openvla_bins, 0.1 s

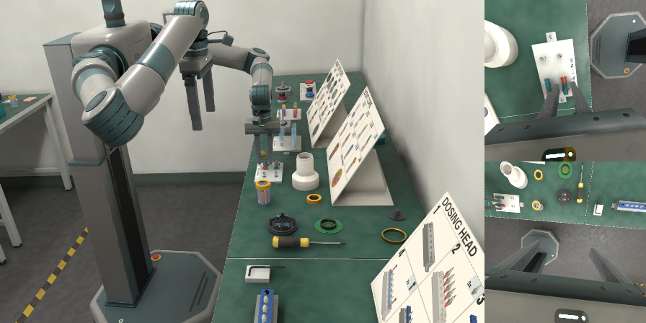R -102 -122 1195, 8 90 44, -18 45 -88, 128. L 86 -4 1690, 8 90 44, -99 2 14, 30. Base. Camera 780, -9 -90 -44

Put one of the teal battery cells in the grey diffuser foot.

128 128 128 128 128 128 255 128 129 128 128 129 128 60 128 128 128
